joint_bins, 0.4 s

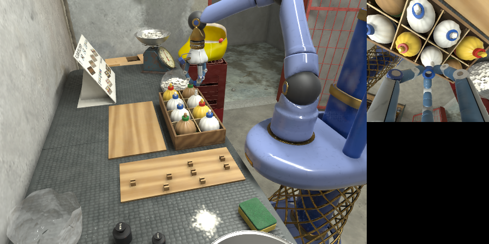R joints 105 37 68 104 -37 66 65, 310 -354 178, 0 2 -100, 2 -100 -2, 21, tips 0 -18 146, 17 11 146, -15 8 146. Torso joints 456. Base. Camera 591 661 632, -18 -83 -53, -98 22 -1

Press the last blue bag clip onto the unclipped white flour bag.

124 137 120 127 120 123 128 10 128 128 128 128 128 128 128 128 128 129 128 128 128
